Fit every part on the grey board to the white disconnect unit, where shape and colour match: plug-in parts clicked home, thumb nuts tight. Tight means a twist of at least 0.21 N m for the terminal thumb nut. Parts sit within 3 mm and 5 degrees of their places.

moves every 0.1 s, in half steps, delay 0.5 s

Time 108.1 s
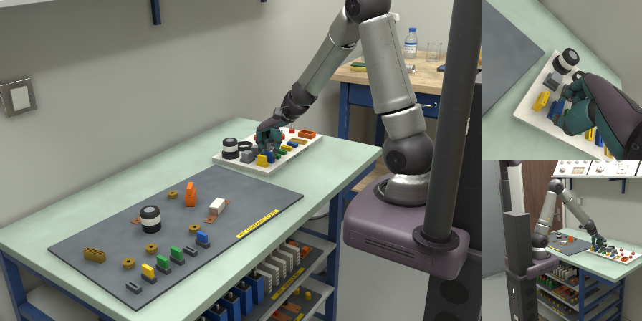C524 R515648594500600500419500558012t515529624i515567625m506545563r490543556l478542551e569532529

R502478499m500500506r500499505
R496458495t500501500m500501504r500500503l500500503
R480442480t500501500r500500502l501500502
R461440462500502500500t500499500i500501500r500500502
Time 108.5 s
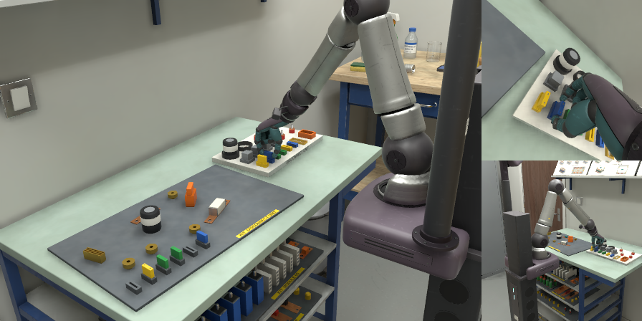C524 R515649594500600500419500558019t515524623i514573625m506544564r490543557l478541552e569532529

R438450439m500500501
R422464421500502500500r500499501l500500501
R414480407
R413490403500502500500
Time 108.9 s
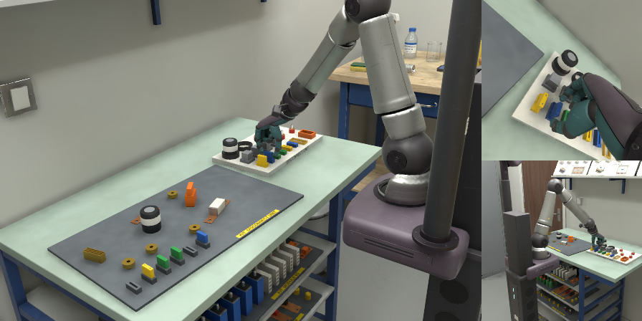C524 R515646594500600500419500558022t515521624i515573625m507543573r490541564l478539558e569531527

R415496399e463508432
R417498395501504502500e459512423
R420500390e460516415
R425500389e465522411
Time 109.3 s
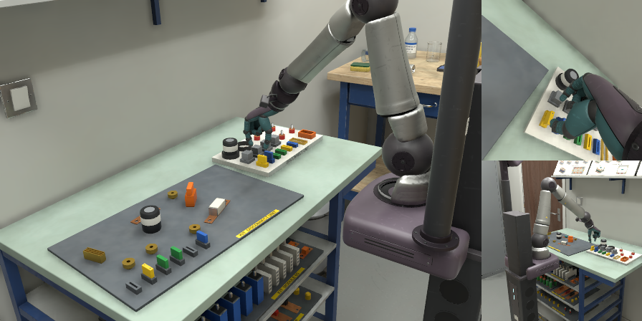C524 R505637585500600500419500559024t515520624i515574625m507543574r490541566l479539559e570529516

R428498386498502501500
R432498386
R437498382498502501500
R442498381500502500500
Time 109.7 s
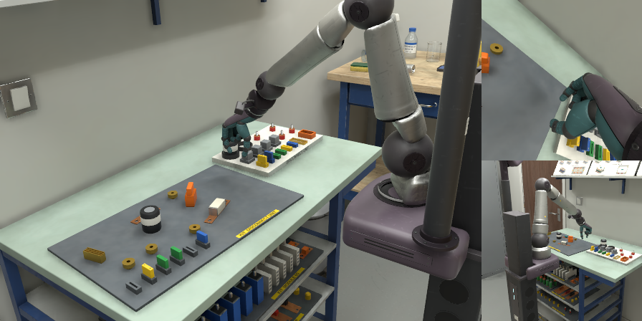C524 R489635567501600500420500560024t515520624i515574625m507543574r490540566l479539560e564530505

R448498379500502500500
R451498377500502500500
R455498376
R458498373500502500500e502550408
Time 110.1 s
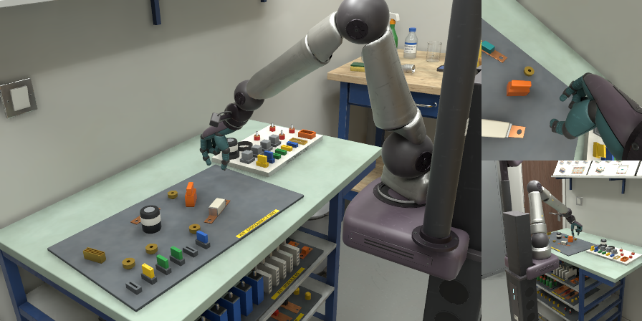C524 R476636547500600500421500561024t515520624i515574625m507543574r490540566l479539560e558534489

R463500372500502500500e507552411
R469500370500502500500e511554419
R473500369498502501500e515550428
R476498370498502501500
